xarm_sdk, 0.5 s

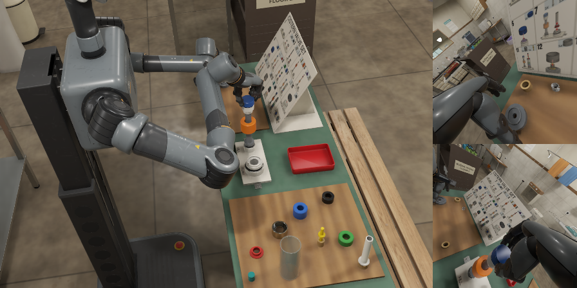R 484 95 244, -1 0 -100, 86 51 -1, 35, tips 16 20 123, 26 72 125, 6 70 124, -14 42 56. L 448 501 58, 0 0 -100, -52 -86 0, 96, tips 17 13 122, 29 -106 123, 6 -107 124, -13 -41 67. Base. Camera 282 -1166 1310, 4 71 -70, 99 -14 -8
right.set_servo_cartesian([483.5, 94.7, 244.1, -179.7, -0.2, 120.4])
right.set_gripper_position(308)
right.move_thumb(15.8, 19.8, 123.2)
right.move_index(25.8, 71.8, 124.5)
right.move_middle(5.6, 70.4, 124.3)
right.move_ring(-13.5, 42.4, 56.3)
left.set_servo_cartesian([448.3, 500.9, 57.8, 180.0, 0.1, -31.1])
left.set_gripper_position(850)
left.move_thumb(16.6, 12.8, 121.9)
left.move_index(29.1, -105.9, 123.4)
left.move_middle(5.6, -107.3, 124.4)
left.move_ring(-13.1, -40.5, 66.5)
base.move(0.0, 0.0, 0.0)

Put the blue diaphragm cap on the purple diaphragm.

right.set_servo_cartesian([483.7, 93.5, 245.0, -179.5, 0.5, 84.6])
right.set_gripper_position(179)
right.move_thumb(19.8, 44.8, 117.2)
right.move_index(24.7, 57.3, 121.0)
right.move_middle(5.6, 58.0, 120.1)
right.move_ring(-13.3, 41.7, 57.0)
left.set_servo_cartesian([448.3, 500.8, 57.7, 180.0, 0.1, -31.1])
left.move_thumb(16.6, 13.1, 122.1)
left.move_index(28.9, -106.1, 123.3)
left.move_middle(5.6, -107.5, 124.4)
left.move_ring(-13.2, -40.5, 66.6)
base.move(-0.1, 0.0, 0.0)
